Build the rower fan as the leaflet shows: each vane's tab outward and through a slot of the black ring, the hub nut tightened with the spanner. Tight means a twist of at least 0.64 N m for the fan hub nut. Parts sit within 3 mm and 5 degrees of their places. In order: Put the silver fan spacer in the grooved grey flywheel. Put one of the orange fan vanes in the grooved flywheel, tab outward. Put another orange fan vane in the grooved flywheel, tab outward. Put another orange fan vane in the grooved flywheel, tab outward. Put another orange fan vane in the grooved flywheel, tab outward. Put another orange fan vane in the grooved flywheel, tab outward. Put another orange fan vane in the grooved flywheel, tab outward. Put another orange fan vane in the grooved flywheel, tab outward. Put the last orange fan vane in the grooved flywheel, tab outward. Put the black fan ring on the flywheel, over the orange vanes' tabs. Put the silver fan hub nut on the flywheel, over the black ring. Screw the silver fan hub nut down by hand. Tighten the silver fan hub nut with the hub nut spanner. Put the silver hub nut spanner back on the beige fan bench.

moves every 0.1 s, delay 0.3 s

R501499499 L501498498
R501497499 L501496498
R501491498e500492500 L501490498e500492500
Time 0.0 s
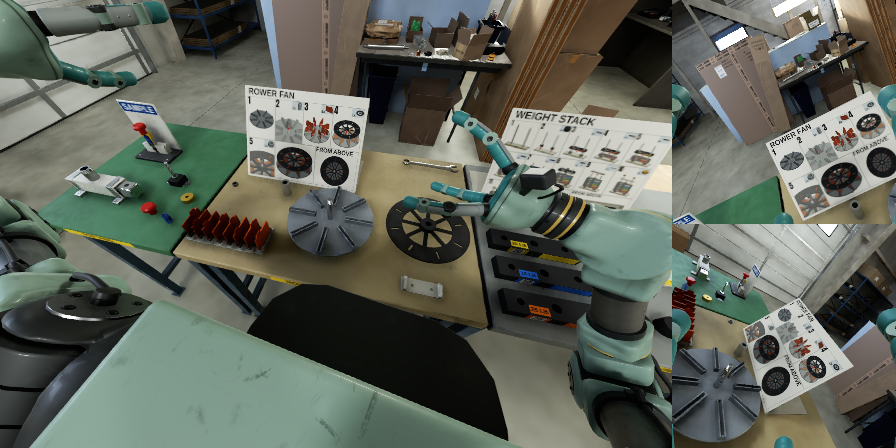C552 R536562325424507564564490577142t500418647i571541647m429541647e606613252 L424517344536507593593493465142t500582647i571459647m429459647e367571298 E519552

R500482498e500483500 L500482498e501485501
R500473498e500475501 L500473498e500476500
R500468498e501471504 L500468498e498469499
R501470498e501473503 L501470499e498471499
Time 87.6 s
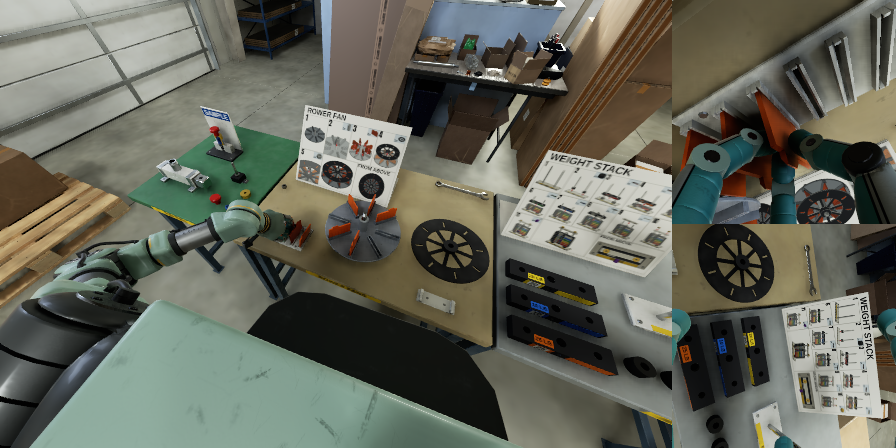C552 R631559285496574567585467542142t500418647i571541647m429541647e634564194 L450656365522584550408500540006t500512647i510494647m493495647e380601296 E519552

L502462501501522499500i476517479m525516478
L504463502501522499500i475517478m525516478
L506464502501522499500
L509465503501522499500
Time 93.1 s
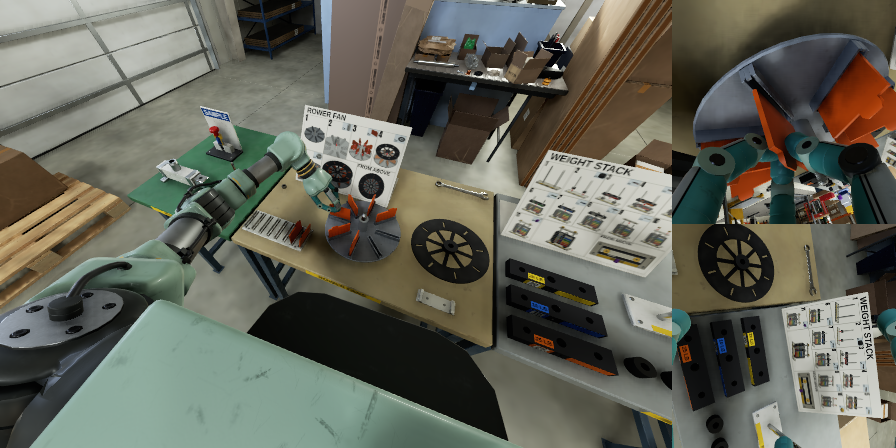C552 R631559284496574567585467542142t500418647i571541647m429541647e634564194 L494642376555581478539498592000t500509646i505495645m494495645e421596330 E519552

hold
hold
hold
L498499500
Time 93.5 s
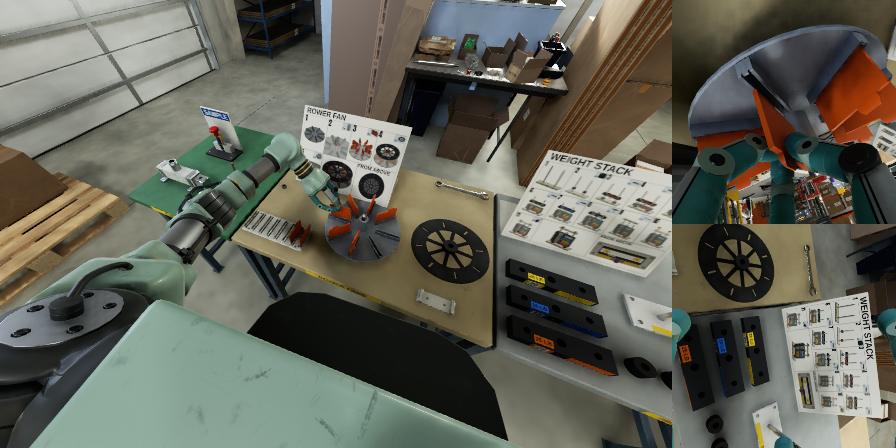C552 R631559284496574567585467542142t500418647i571541647m429541647e634564194 L494641376560576475539500592000t500509646i505495645m494495645e422596330 E519552

hold
hold
L498498499
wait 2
L499499499
hold
L499501499503500502500
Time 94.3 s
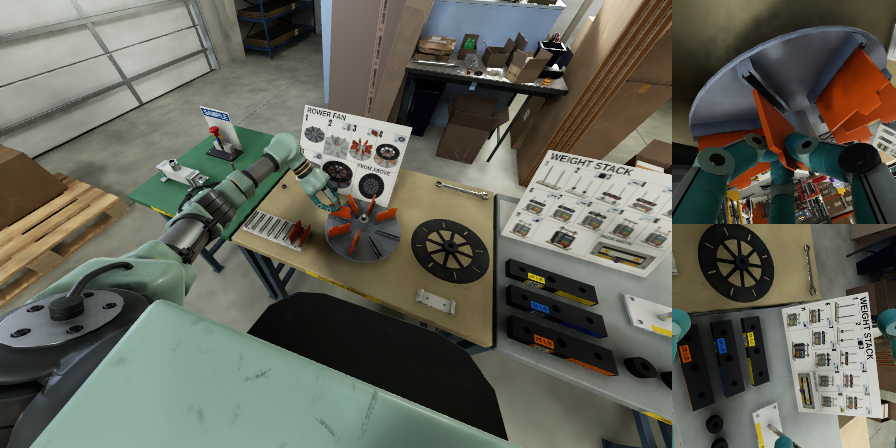C552 R631559284496574567585467542142t500418647i571541647m429541647e634564194 L494641376560576475539500592000t500509646i505495645m494495645e422596330 E519552

L498503499505501504500
L498505499505501504500
L499505500
L499505499
L498504500
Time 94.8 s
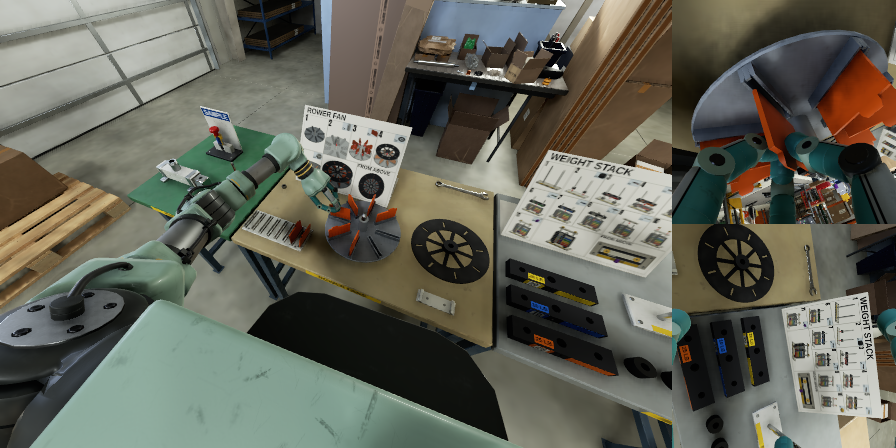C552 R631559284496574567585467542142t500418647i571541647m429541647e634564194 L494642376557579477540498592000t500509646i505495645m494495645e422597330 E519552

L497503500
L497501500
L498501499501500502500
L499501499502500504500
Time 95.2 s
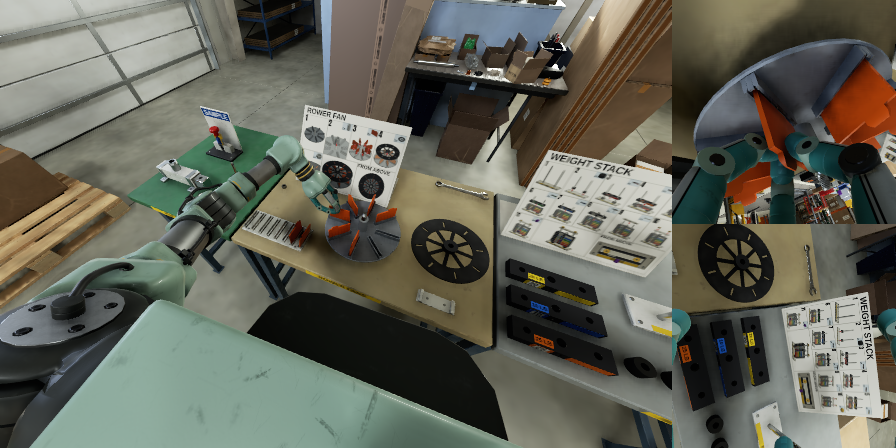C552 R631559284496574567585467542142t500418647i571541647m429541647e634564194 L494644376557580478540497592000t500509646i505495645m494495645e422597329 E519552

L501503498503500506500
L502504498503500506500
L502503497
L501502498
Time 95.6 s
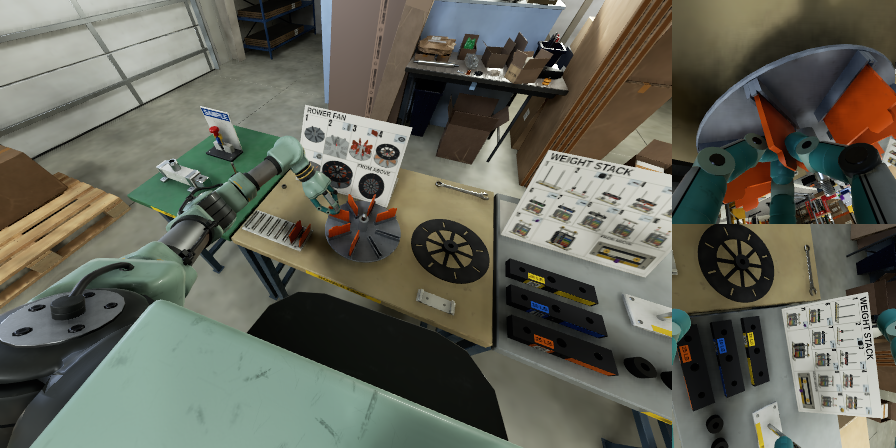C552 R631559284496574567585467542142t500418647i571541647m429541647e634564194 L493646376553582480540497592000t500509646i505495645m494495645e422597330 E519552

hold
L499501499
hold
hold
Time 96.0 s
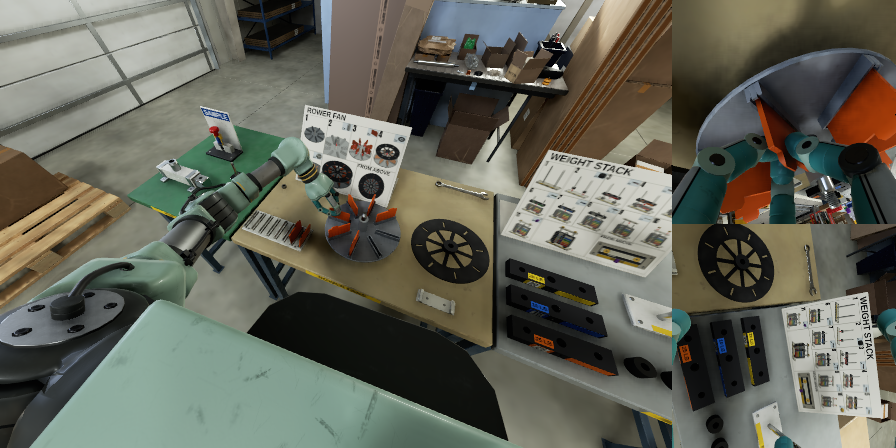C552 R631559284496574567585467542142t500418647i571541647m429541647e634564194 L494647376550584481540497592000t500509646i505495645m494495645e423597330 E519552

L499500498t500486492i484511488m516510488
Lt500498499i497502499m503502499
Lt500501500i501499500m499499500
L499498498t500502500i502499500m498499500
L499488498t500503499i503499499m497499499
L499476498500499500500t500506500i506497500m495498500
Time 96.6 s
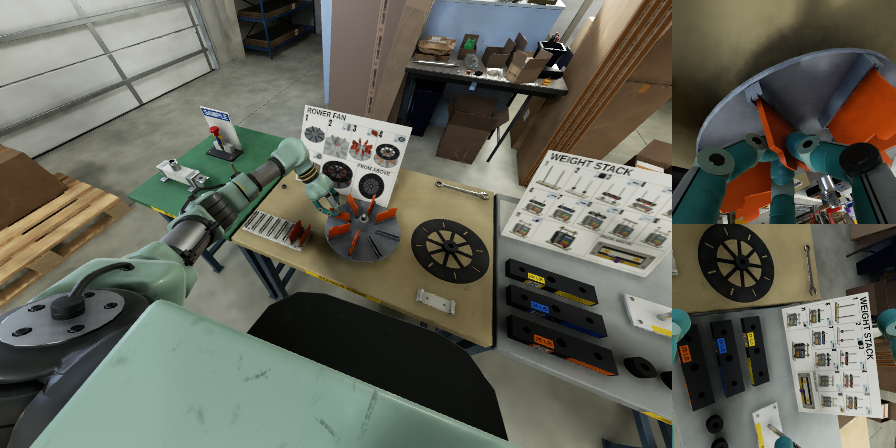C552 R631559284496574567585467542142t500418647i571541647m429541647e634564194 L494647376551584481540496592002t500511647i505495646m494495646e423598330 E519552

L497469498500495500500t500508499i508497500m493497500
L494470497500490500500t500505500i507497501m494497501
L489478495500485500500t500502500i505499501
L484486493500482500500m497499501
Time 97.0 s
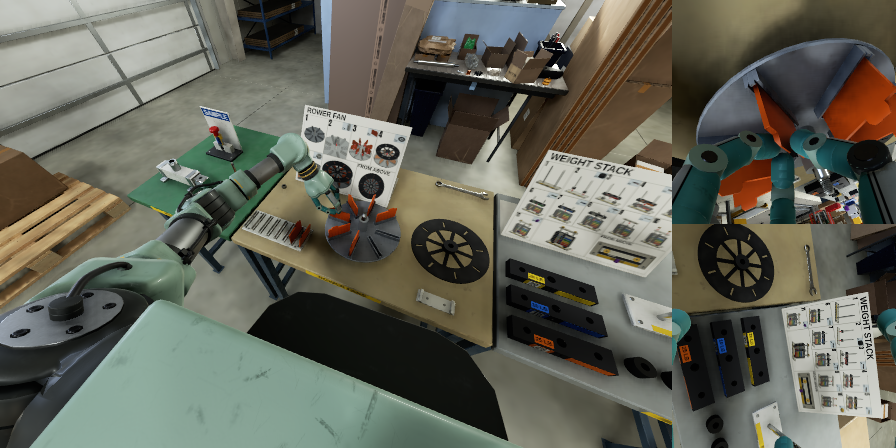C552 R631559284496574567585467542142t500418647i571541647m429541647e634564194 L494641375551584482538497592014t500517646i511492646m489492646e420595330 E519552

L481493490499480500500
L480496490499479500500i501500500
L480498490499479500500
L480500490499479500500
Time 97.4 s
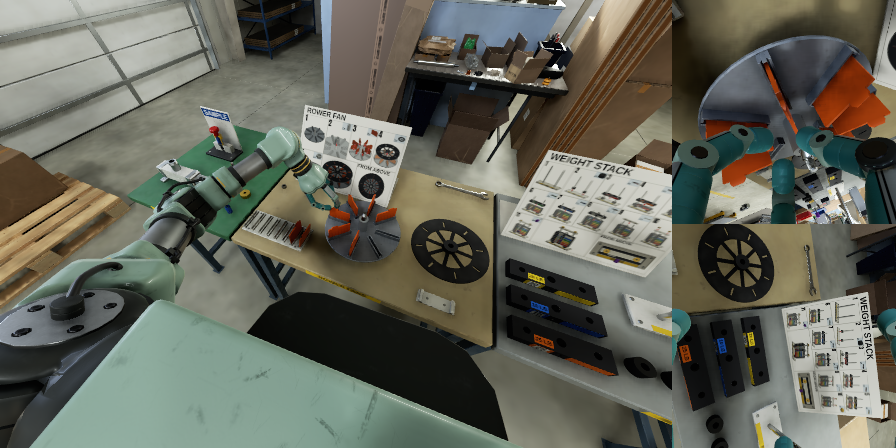C552 R631559284496574567585467542142t500418647i571541647m429541647e634564194 L490635374553585492521497598021t500519646i515491646m485491646e413594328 E519552

L480501490499480500500
L480502490499480500500
L480502490500479500500
L480502490500479501500
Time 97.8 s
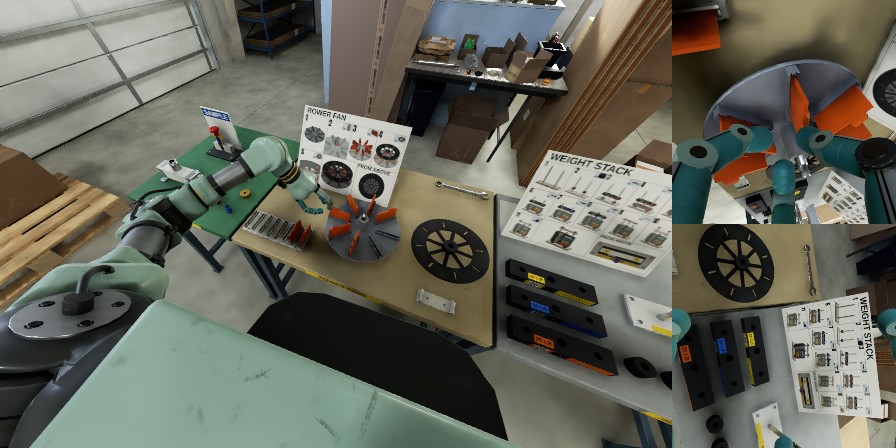C552 R631559284496574567585467542142t500418647i571541647m429541647e634564194 L483635371553585505493498600021t500519646i516491646m484491647e401594322 E519552

L481502490500479500500
L481503490499480500500e484501485
L481504490499479500500
L481504490499479500500
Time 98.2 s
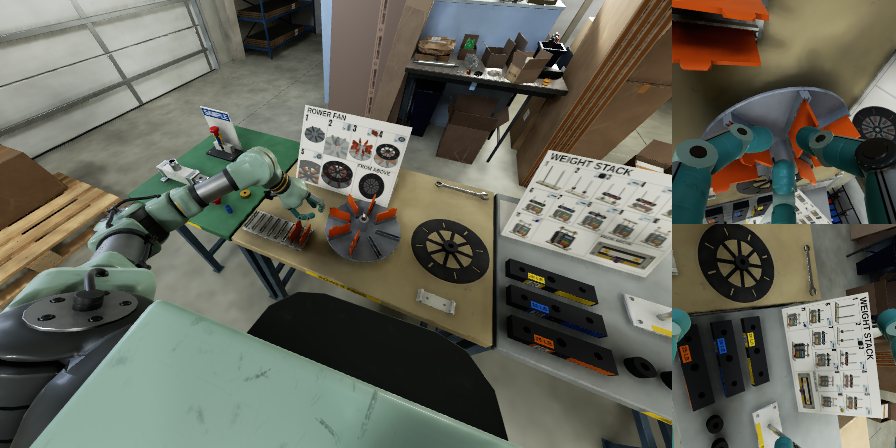C552 R631559284496574567585467542142t500418647i571541647m429541647e634564194 L476636368549585519467498594022t500519646i516491646m484491647e392593316 E519552

L481504490499479500500
L481505490499479500500
L482506491500479500500
L482507491500479500500
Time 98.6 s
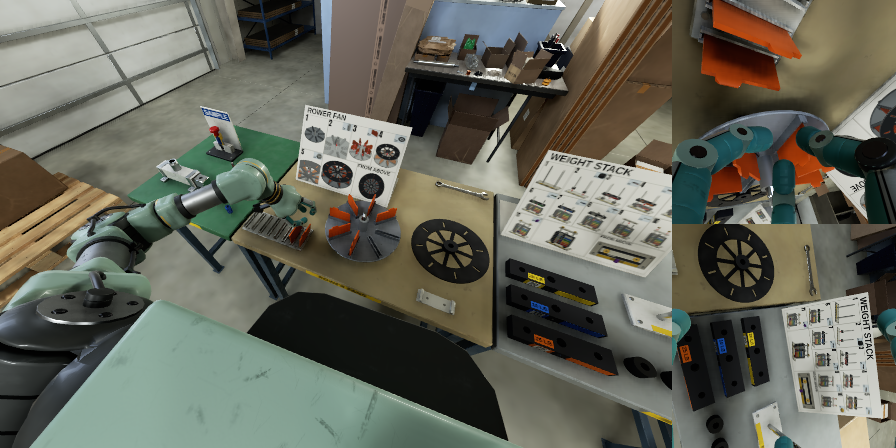C552 R631559285496574567585467542142t500418647i571541647m429541647e634564194 L469638365542585530443499582022t500519646i516491646m484491647e385593310 E519552

L483509491500479500500
L484510492499480500500
L487511493499481500500
L490512495499483500500
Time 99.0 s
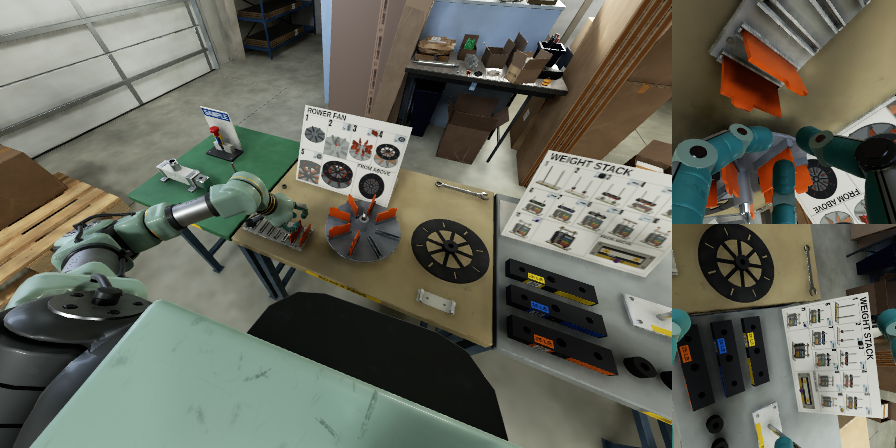C552 R631559285496574567585467542142t500418647i571541647m429541647e634564194 L462640362533586540423499564022t500519646i516491646m484491647e381593306 E519552

L494512496500487500500
L497510498500492500500
L499506498500496500500
hold
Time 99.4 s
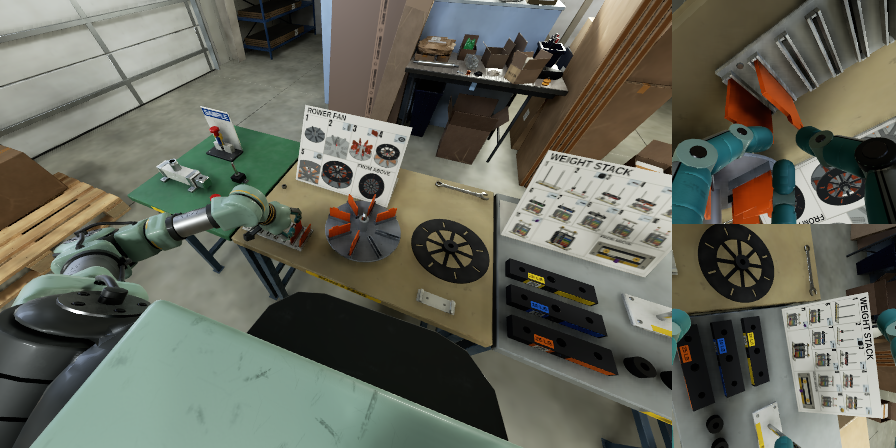C552 R631559285496574567585467542142t500418647i571541647m429541647e634564194 L458645360523586546410500544022t500519646i516491646m484491647e381595303 E519552

hold
hold
L501505504
L502511508
L502517509
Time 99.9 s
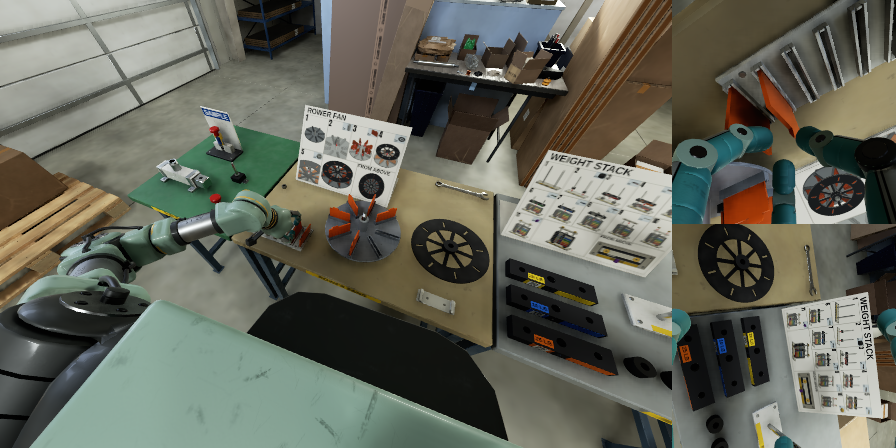C552 R631559285496574567585467542142t500418647i571541647m429541647e634564194 L457647360520586547408500540022t500519646i516491646m484491647e382598302 E519552

L501518506t500496500i497502500m504502500
L499517503i496502500m504503500
L499514500t500495500i496502500m505503500
L499509499t500495500i496502500m505503500
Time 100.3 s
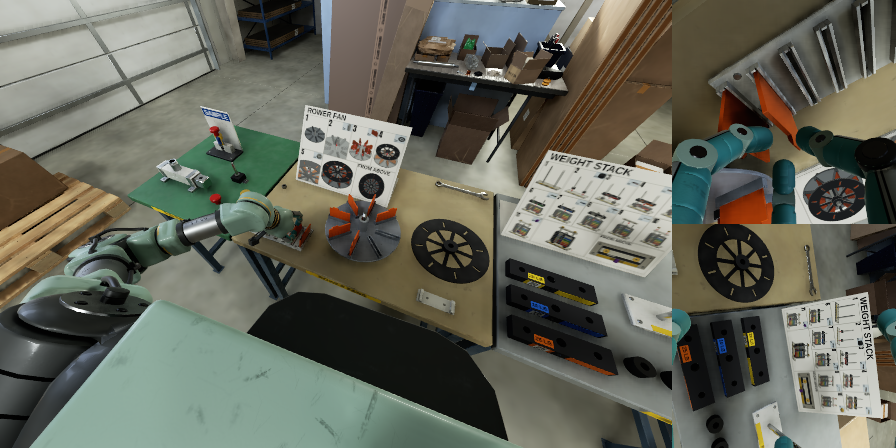C552 R631559285496574567585467542142t500418647i571541647m429541647e634564194 L458651362520586547408500540022t500519646i516491646m484491647e384600302 E519552

Lt500496500i496503500m505503500
Lt500495500i496503500m505503500
Lt500501500i495503500m501501499
Lt500501500i495503500
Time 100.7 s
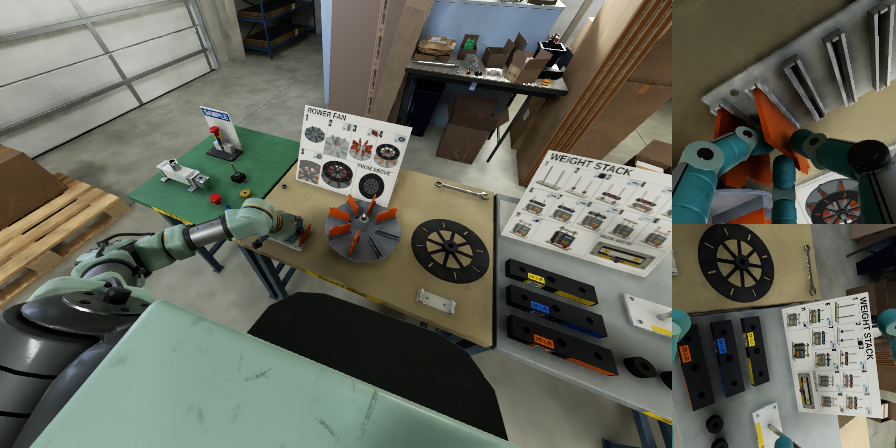C552 R631559285496574567585467542142t500418647i571541647m429541647e634564194 L458657363520586547408500540011t500514646i512493647m488493647e385602301 E519552

L499497500i494503499
L499487500500501500500t500493498i494504496m507504497
L499474500501504500500t500484492i484510487m518510489
L501460499501511500500t500477486i476515478m526515480e491480508
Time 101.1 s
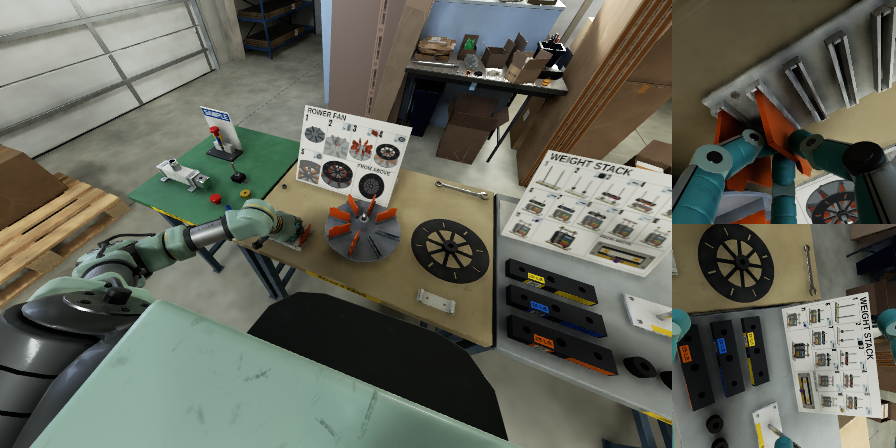C552 R631559285496574567585467542142t500418647i571541647m429541647e634564194 L458657363520586547408500540006t500513647i508495648m491495647e385603301 E519552

L505452499501517499500t500477485i474516477m527516478
L511449499501521499500
L517451499501522499500
L525455498501522499500
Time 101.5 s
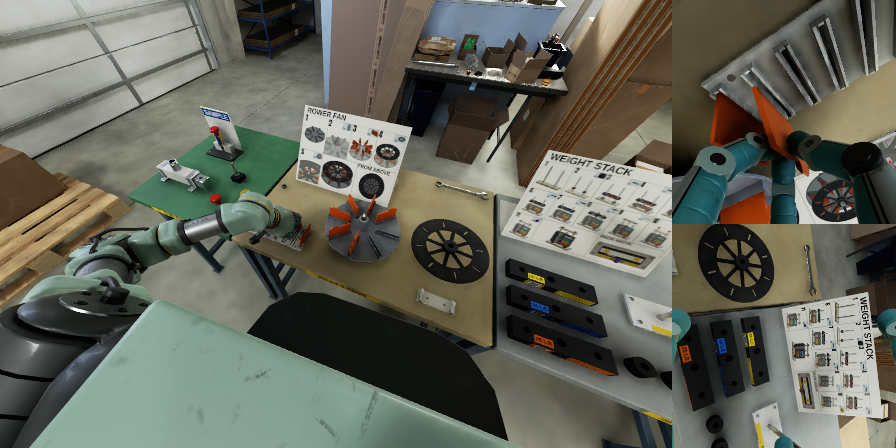C552 R631559285496574567585467542142t500418647i571541647m429541647e634564194 L458649363523586546411500545000t500511646i505496646m494496645e383599303 E519552

L532459499500522499500
L539465498500522499500
L543470498501522499500
L546477497501522499500
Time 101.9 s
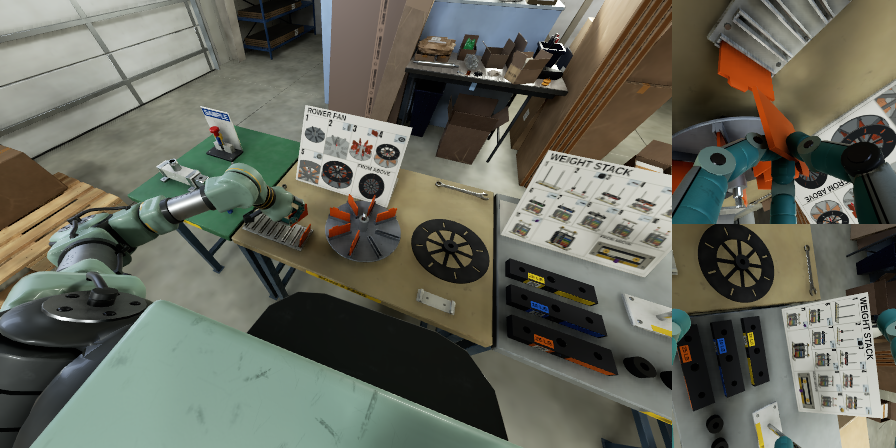C552 R631559285496574567585467542142t500418647i571541647m429541647e634564194 L465631363535585540426499567000t500510646i505496645m495496645e381589308 E519552

L548482497501522498500
L550487497500522498500e543508526
L550490497500522498500e546509524
L551493497500522498500
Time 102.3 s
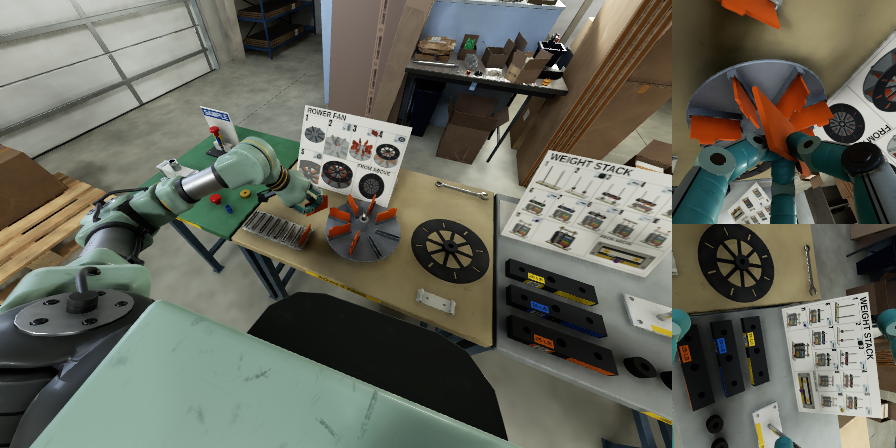C552 R631559285496574567585467542142t500418647i571541647m429541647e634564194 L480620362546584529447500585000t500510646i505496645m495496645e391588318 E519552

L551496498501521499500
L551501498501521499500
L551504497501521499500
L549511497500522498500
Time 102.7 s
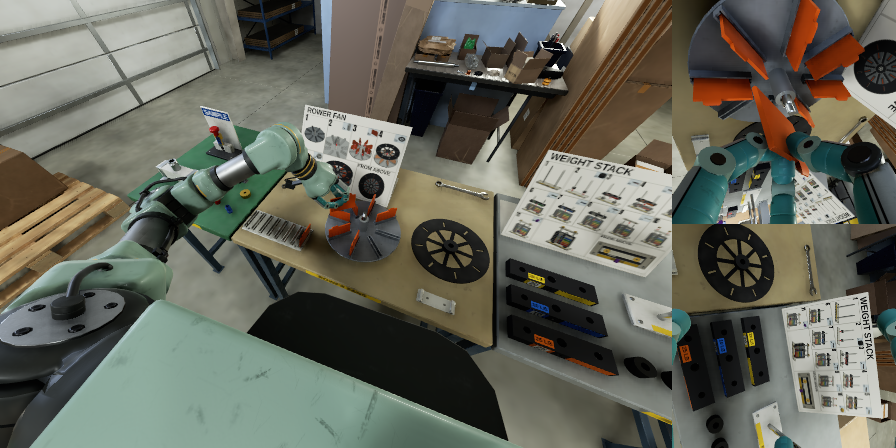C552 R631559284496574567585467542142t500418647i571541647m429541647e634564194 L500616361553583514474500596000t500510646i505496645m495496645e406591327 E519552

L547516498500522498500
L541526498500522498500
L534534498500521498500
L523540499500520498500e539518492
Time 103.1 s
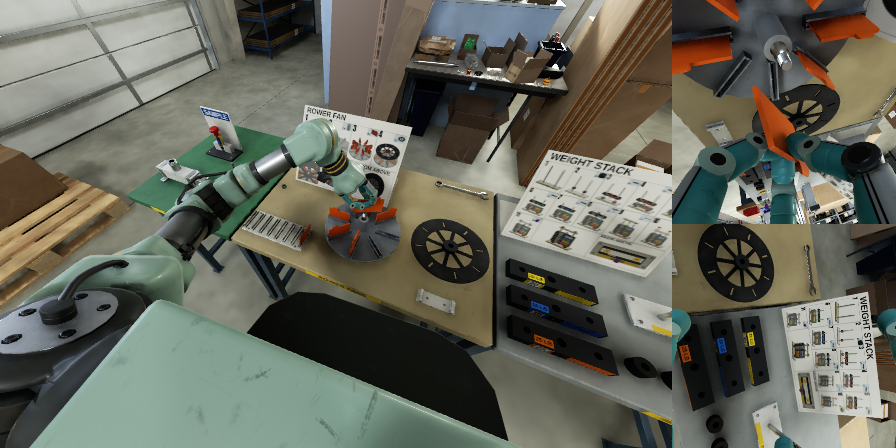C552 R631559284496574567585467542142t500418647i571541647m429541647e634564194 L519618359556583499501500600000t500510646i505496645m495496645e425593333 E519552

L513539499500517499500e532516491
L505533499501512499500
L500525499501507499500
L498514500
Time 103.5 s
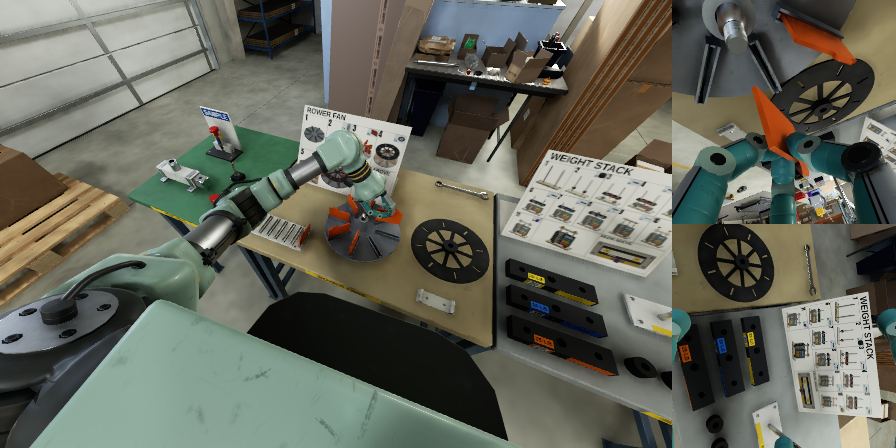C552 R631559284496574567585467542142t500418647i571541647m429541647e634564194 L533630359556581483529501596000t500510646i505496645m495496645e441598332 E519552

hold
hold
hold
L499499499
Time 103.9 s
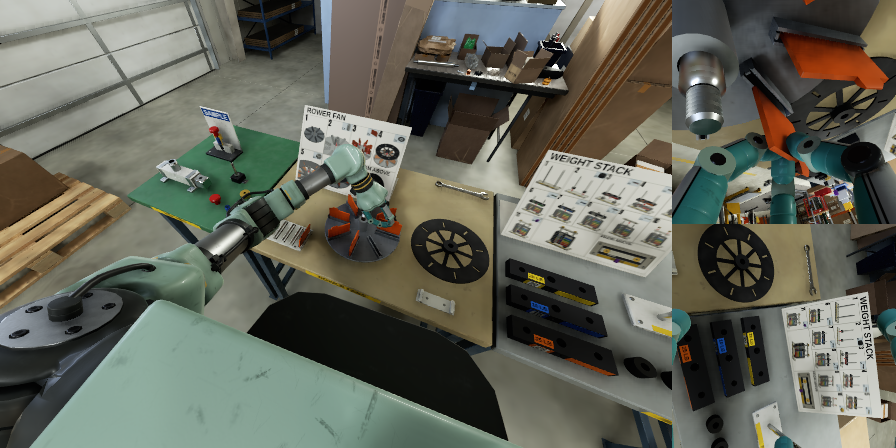C552 R631559284496574567585467542142t500418647i571541647m429541647e634564194 L534641358554581476540500592000t500510646i505496645m495496645e446602330 E519552

L499501499500499498500
L498503499499499496500
L498504500499499496500
L498504500
L498504500
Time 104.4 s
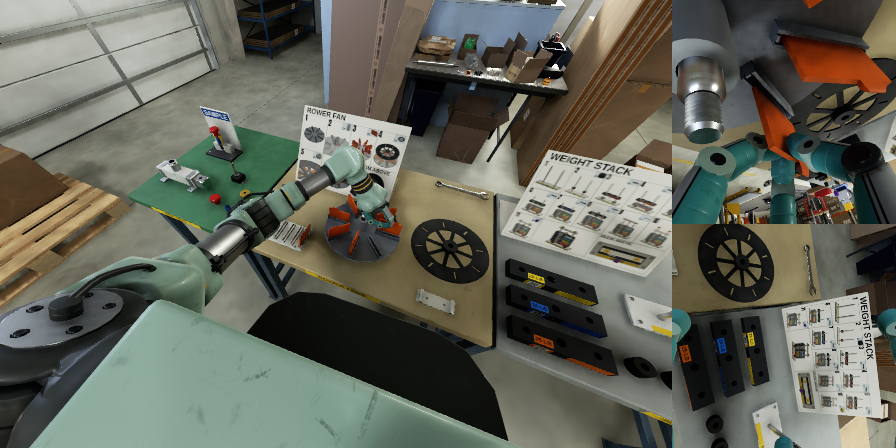C552 R631559284496574567585467542142t500418647i571541647m429541647e634564194 L534642358555580477539500592000t500510646i505496645m495496645e446603329 E519552

L498504499
L497502500
L497501500501500501500
L498501500502500503500
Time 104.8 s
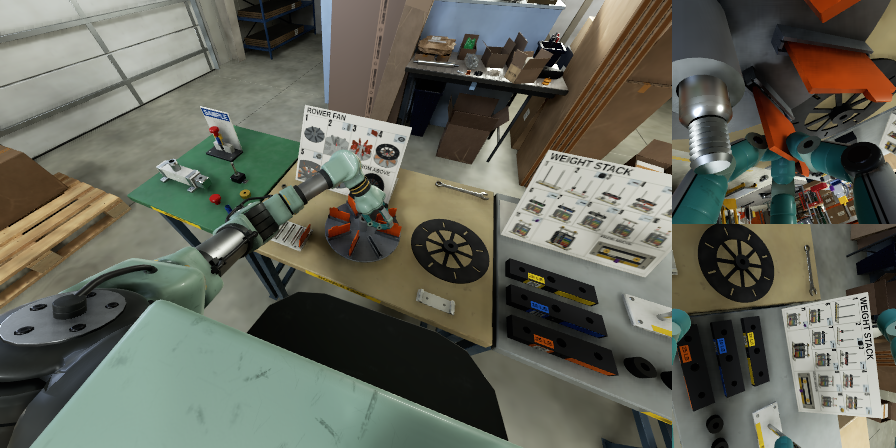C552 R631559284496574567585467542142t500418647i571541647m429541647e634564194 L534643359558578476539499592000t500510646i505496645m495496645e446604328 E519552

L500502499502500505500
L501503498502500505500
L501503498502500505500
L501503498
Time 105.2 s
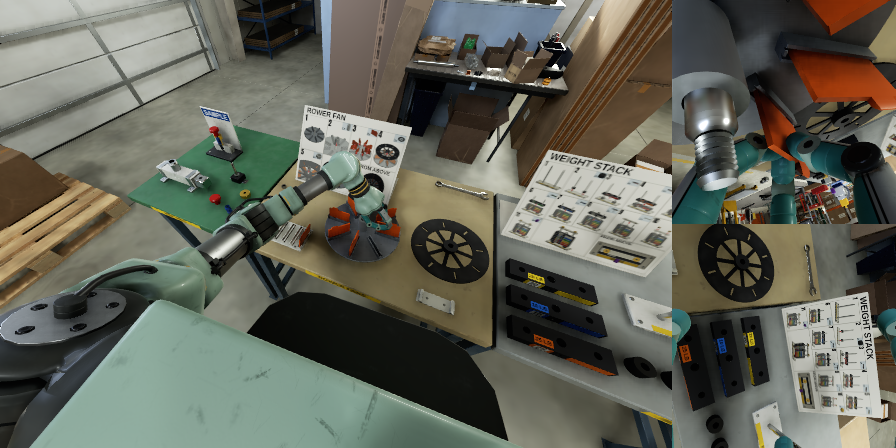C552 R631559284496574567585467542142t500418647i571541647m429541647e634564194 L534645359556579477539499592000t500510646i505496645m495496645e445605328 E519552

L500502498
hold
L499500499501500500500
hold
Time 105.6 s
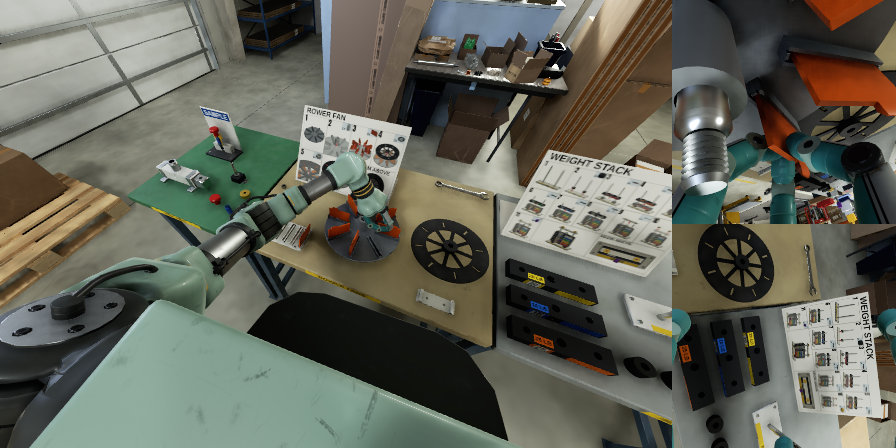C552 R631559284496574567585467542142t500418647i571541647m429541647e634564194 L534646358551583479539499592000t500510646i505496645m495496645e447604328 E519552

L499499499
hold
Lt500483490i480512484m520512485
Lt500494497i493504496m507504496
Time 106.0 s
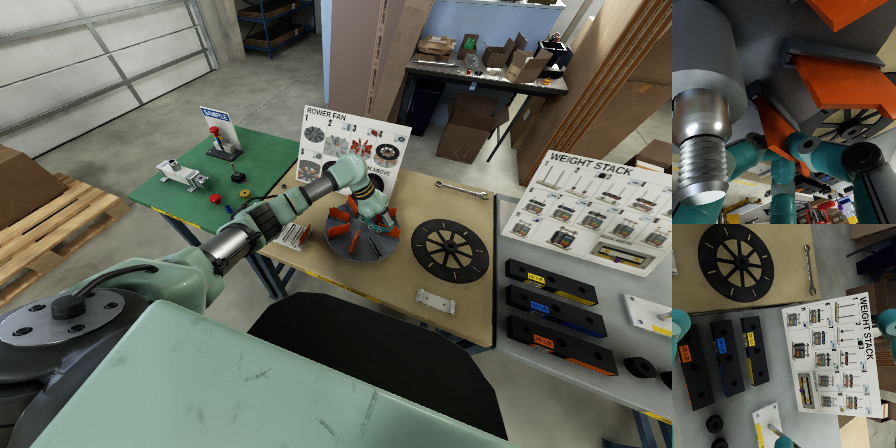C552 R631559284496574567585467542142t500418647i571541647m429541647e634564194 L535647358551583480539499592000t500510646i505496645m495496645e448604328 E519552

L498498498t500501500i501500500m499500500
Lt500502500i502499500m498499500
L498496498t500503500i503499500m497499500
L499486499t500503499i503498499m497498499
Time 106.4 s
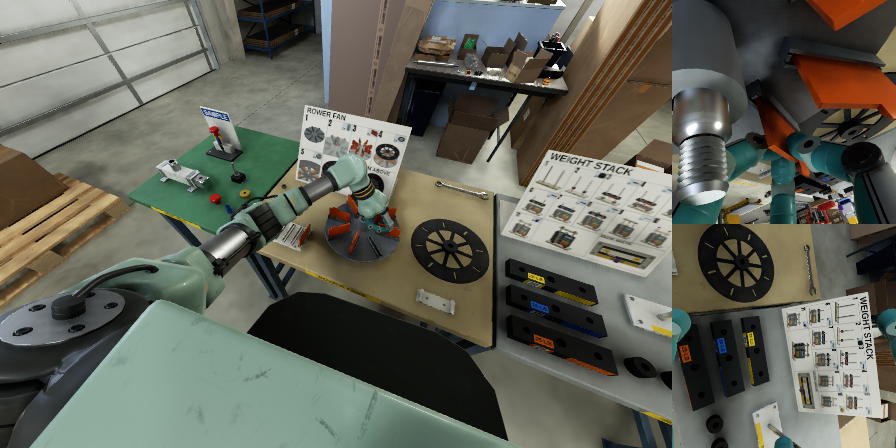C552 R631559284496574567585467542142t500418647i571541647m429541647e634564194 L534647358551584480539499592000t500511646i505496646m494496645e448604328 E519552

L499474500500499500500t500507499i508496500m493497500
L497466499500495500500t500505500m493497501
L492464499500491500500t500503501i506497501
L483469497499486500500t500500501m497498501
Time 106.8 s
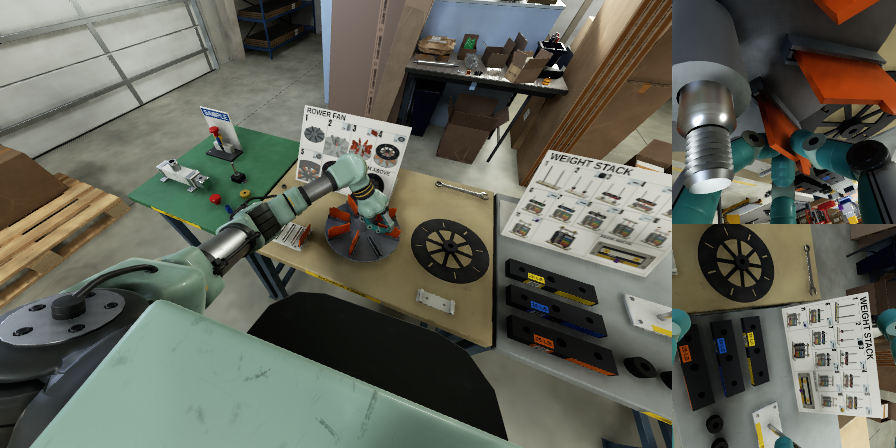C552 R631559284496574567585467542142t500418647i571541647m429541647e634564194 L534646358551584480539499592007t500514646i508494646m492494645e447604328 E519552

L474476498499482500500i502500501m498499501
L468485497499480500500
L465491497500479500500
L463496497500479500500
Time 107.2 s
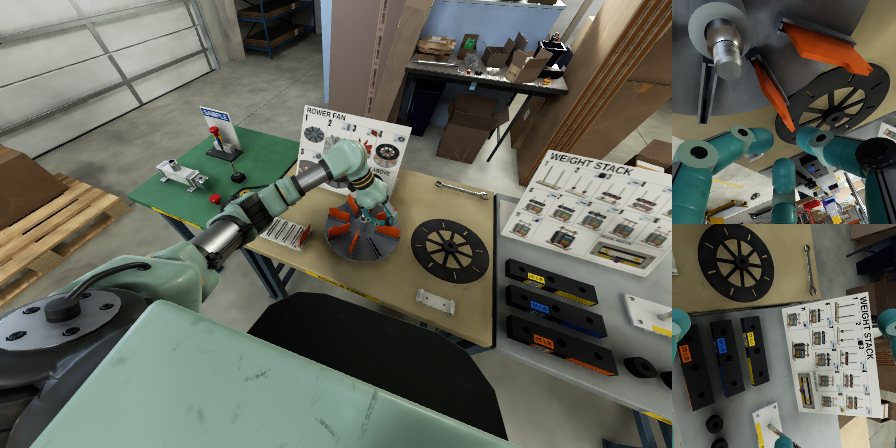C552 R631559284496574567585467542142t500418647i571541647m429541647e633564194 L531633358553584487526499596020t500519647i515491646m485491646e438599331 E519552

L463499497500479500500
L463501497499479500500e465506486
L464502497499480500500
L463504497499480500500
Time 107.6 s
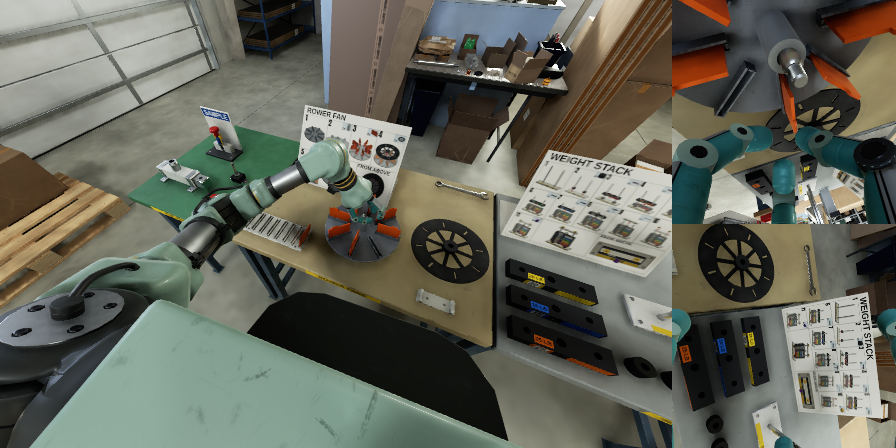C552 R631559284496574567585467542142t500418647i571541647m429541647e634564194 L520630358555584500503499600021t500519647i516491647m484491647e426599329 E519552

L464505497500480500500
L464506497500479500500
L464506497500479500500
L464506497500479500500
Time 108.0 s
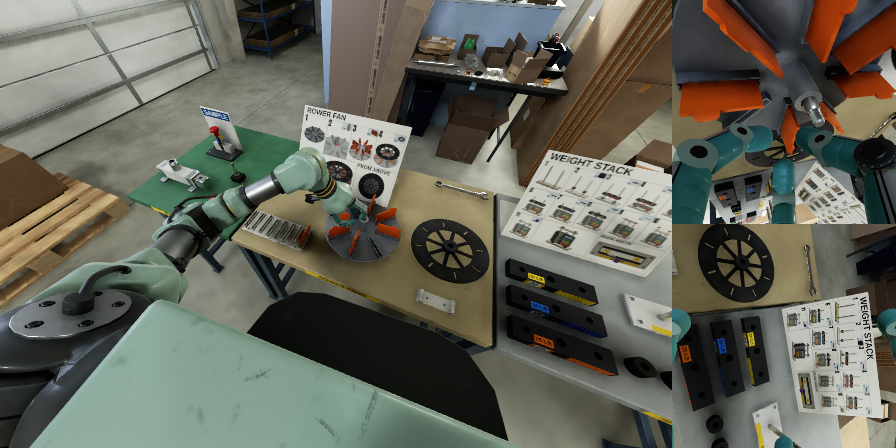C552 R631559284496574567585467542142t500418647i571541647m429541647e634564194 L507631357553584513476500597021t500519647i516491647m484491647e413601324 E519552

L464507497500479500500
L465507497500479500500e478503482
L465508497499480500500
L465509498499480500500
